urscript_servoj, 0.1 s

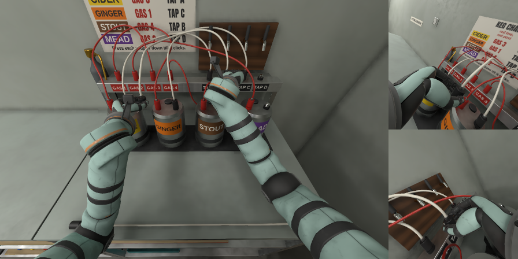R joints 67 11 -17 89 -3 -98 157, 722 -124 312, 94 25 -23, 25 -97 0, 17, tips 13 24 105, 18 53 105, 4 55 105. L joints 43 11 -10 133 14 -110 139, 568 159 293, 85 -45 -27, -46 -89 0, 18, tips 13 -22 104, 18 -52 106, 4 -53 105. Torso joints 177. Base. Head 0 32. Camera 198 -4 536, 71 0 -70, 0 -100 0
servoj([1.1620, 0.1848, -0.2906, 1.5475, -0.0439, -1.7086, 2.7352]) # right
rq_move(202) # right
set_thumb([0.013, 0.024, 0.105]) # right
set_index([0.018, 0.053, 0.105]) # right
set_middle([0.004, 0.055, 0.105]) # right
servoj([0.7521, 0.1849, -0.1803, 2.3160, 0.2475, -1.9238, 2.4252]) # left
rq_move(198) # left
set_thumb([0.013, -0.022, 0.104]) # left
set_index([0.018, -0.052, 0.106]) # left
set_middle([0.004, -0.053, 0.105]) # left
set_torso([0.177])
set_base([0.000, 0.000, 0.0000])
set_head([-0.0008, 0.5573])

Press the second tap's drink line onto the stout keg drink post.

servoj([1.2023, 0.2062, -0.2908, 1.4427, -0.0522, -1.6256, 2.7398]) # right
rq_move(249) # right
set_thumb([0.015, 0.040, 0.100]) # right
set_index([0.018, 0.043, 0.102]) # right
set_middle([0.004, 0.050, 0.103]) # right
servoj([0.7405, 0.1980, -0.2065, 2.3083, 0.2122, -1.8713, 2.4415]) # left
rq_move(247) # left
set_thumb([0.014, -0.033, 0.101]) # left
set_index([0.018, -0.044, 0.103]) # left
set_middle([0.004, -0.051, 0.105]) # left
set_base([0.000, 0.000, 0.0001])
set_head([-0.0023, 0.5575])
